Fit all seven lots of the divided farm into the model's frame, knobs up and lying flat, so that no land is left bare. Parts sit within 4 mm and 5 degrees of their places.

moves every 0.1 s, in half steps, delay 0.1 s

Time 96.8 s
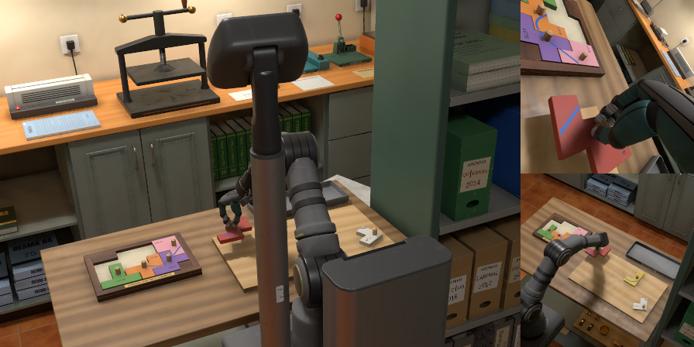C526 R470731645500600500416500554006t513528604i518546606m503548605e512645568

R416498485500498502500
R416498485500498502500
R416498485e453516495
R417498487500496500500
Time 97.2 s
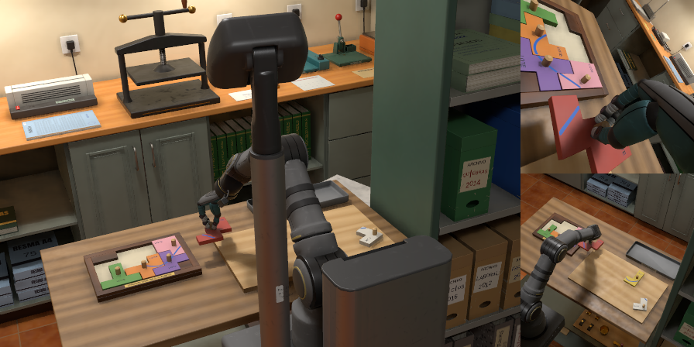C526 R455729642500600500415500553006t513528604i518546606m503548605e506647567

R416500485
R416500485
R416500485500498502500
R416498485
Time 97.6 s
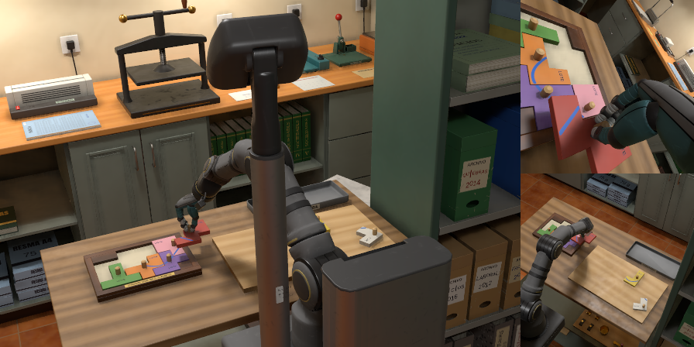C526 R440729640500600500414500552006t513528604i518546606m503548605e498650566

R416496483500498502500
R418498483500498500500
R416498485500498500500
R416500485
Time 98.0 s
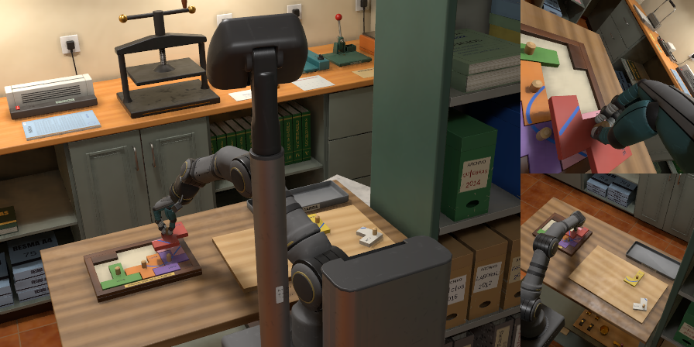C526 R425729637499600500414500551006t513528604i518546606m503548605e490655565

R418502485500496502500
R424510485
R433522487
R455532492
